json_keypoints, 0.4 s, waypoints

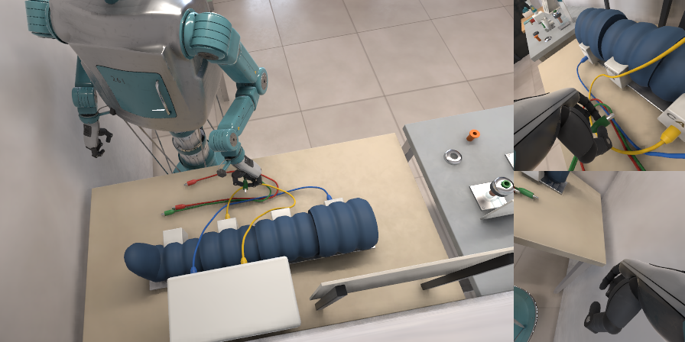R 184 -232 871, -17 3 -99, 97 -17 -17, 16, tips 17 25 106, 17 69 108, 7 44 74. L 250 335 894, 29 -24 -92, 25 -91 32, 4, tips 18 -33 106, 19 -60 107, 6 -44 63. Base. Camera 665 547 1928, -41 -16 -90, -22 97 -7
{"right": {"points": [204.7, -236.0, 989.1, 166.9, -229.2, 874.0, 202.0, -235.4, 867.8], "thumb": [16.7, 25.2, 106.5], "index": [17.1, 69.0, 107.9], "middle": [6.6, 43.7, 73.9]}, "left": {"points": [214.7, 364.6, 1005.0, 252.9, 324.3, 898.0, 246.9, 346.4, 890.2], "thumb": [18.2, -32.9, 106.0], "index": [19.0, -59.7, 107.4], "middle": [6.3, -44.4, 62.9]}, "base": [0.0, 0.0, 0.000]}

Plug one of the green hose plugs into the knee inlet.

{"right": {"points": [204.8, -235.8, 989.3, 167.0, -229.0, 874.2, 202.2, -235.3, 868.0], "thumb": [16.2, 24.8, 106.3], "index": [17.1, 68.9, 107.9], "middle": [6.6, 43.7, 74.0]}, "left": {"points": [196.3, 439.5, 977.6, 238.9, 405.3, 870.3, 231.1, 422.4, 863.6], "thumb": [18.5, -40.3, 102.6], "index": [20.2, -51.1, 103.1], "middle": [6.3, -44.4, 62.8]}, "base": [0.0, 0.1, 0.000]}
